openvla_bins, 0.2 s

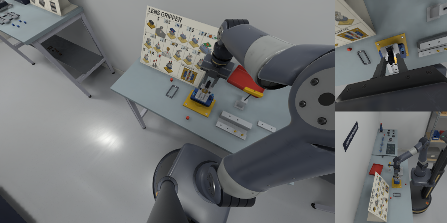R 190 -133 569, -1 44 90, 87 45 -21, 30. Base. Head 30 64. Camera 611, 0 -44 -90

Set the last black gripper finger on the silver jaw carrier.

128 122 117 128 128 128 70 128 128 128 128 128
